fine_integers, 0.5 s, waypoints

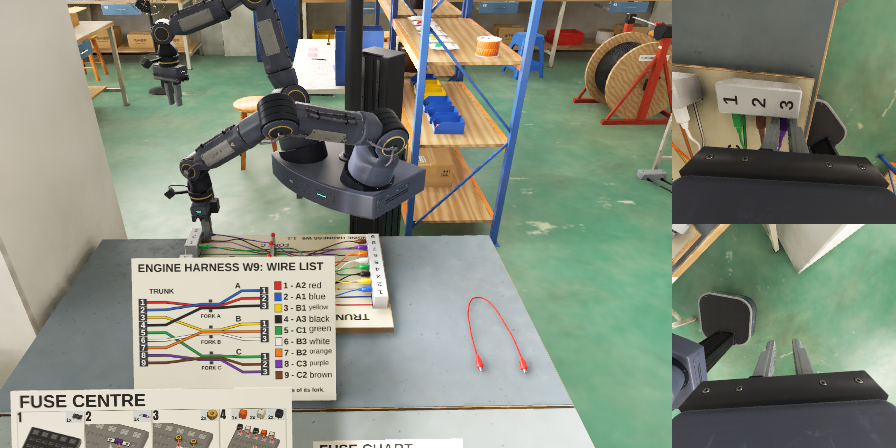R 303 -504 331, 0 0 -100, 26 -97 0, 23. L 473 -128 50, -1 2 -100, -71 -70 0, 12. Base. Camera 1146 1046 878, -62 -59 -52, -69 72 0
30273,-50416,33104,-31111,-4148,-76,2348,47311,-12815,4996,-28881,12026,324,1163,0,0,0

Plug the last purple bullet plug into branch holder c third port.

30379,-50464,33052,-31113,-4145,-66,2348,47653,-13112,5061,-28980,12048,-4,46,14,-11,-5
